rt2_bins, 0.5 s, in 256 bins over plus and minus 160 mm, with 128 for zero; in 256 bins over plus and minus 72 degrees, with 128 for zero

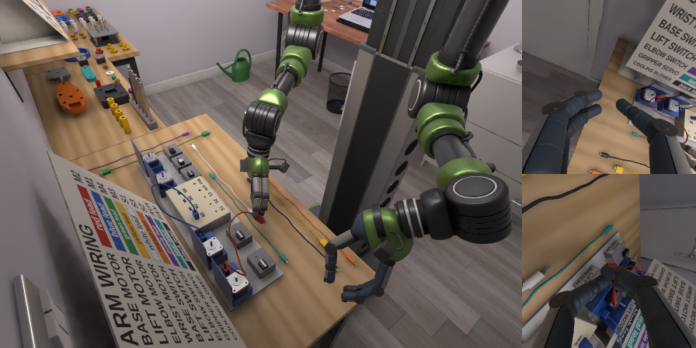R 429 49 891, 43 64 -64, 18 63 75, 0, tips 0 -6 142, 12 -3 143, -12 14 148. L 465 339 1016, 59 -2 -81, 25 -94 21, 19, tips 0 18 145, 12 -18 146, -12 -17 146. Base. Camera 722 448 1502, -43 -58 -70, -81 58 2

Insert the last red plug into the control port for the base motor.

0 152 47 150 94 89 148 255 128 128 128 128 128 128 128 128 128 128 128 128 128 128 128 217 128 128 128 128 128 128 128 128 128 128 128 128
